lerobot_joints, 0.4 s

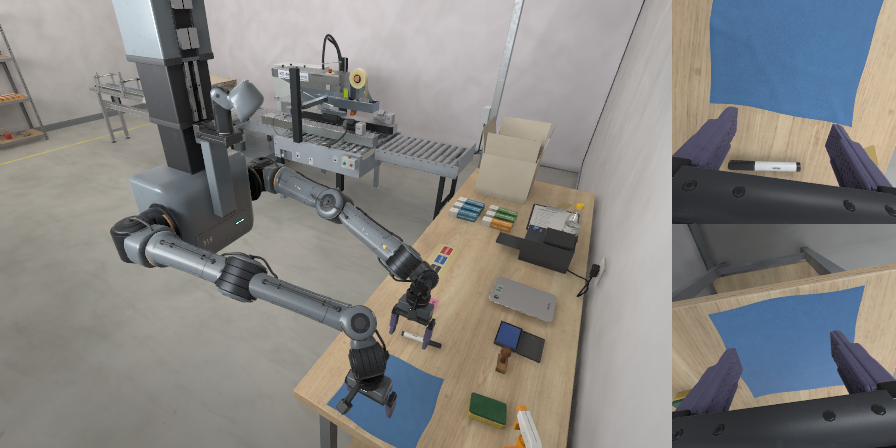R joints 92 -3 -140 23 -56 55 44, 693 -130 1031, 0 21 -98, -100 0 0, 94. L joints 93 -5 -141 24 -53 56 -132, 693 114 1030, 0 -20 -98, -100 0 0, 94. Torso joints 508. Base. Camera 910 -649 1898, -45 72 -53, 85 53 0
{"right_j1.pos": 92.3, "right_j2.pos": -3.3, "right_j3.pos": -139.5, "right_j4.pos": 23.2, "right_j5.pos": -56.1, "right_j6.pos": 55.0, "right_j7.pos": 43.8, "right_grip.pos": 100, "left_j1.pos": 92.5, "left_j2.pos": -4.7, "left_j3.pos": -141.2, "left_j4.pos": 23.9, "left_j5.pos": -53.4, "left_j6.pos": 55.9, "left_j7.pos": -132.1, "left_grip.pos": 100, "t1.pos": 508.0, "forward.pos": 0.0, "left.pos": 0.0, "turn_left.pos": 0.0}

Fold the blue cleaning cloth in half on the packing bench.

{"right_j1.pos": 93.1, "right_j2.pos": -3.2, "right_j3.pos": -138.9, "right_j4.pos": 23.6, "right_j5.pos": -57.3, "right_j6.pos": 54.8, "right_j7.pos": 43.1, "right_grip.pos": 100, "left_j1.pos": 93.4, "left_j2.pos": -4.6, "left_j3.pos": -140.6, "left_j4.pos": 24.3, "left_j5.pos": -54.6, "left_j6.pos": 55.8, "left_j7.pos": -132.9, "left_grip.pos": 100, "t1.pos": 462.3, "forward.pos": 0.0, "left.pos": -0.1, "turn_left.pos": 0.0}
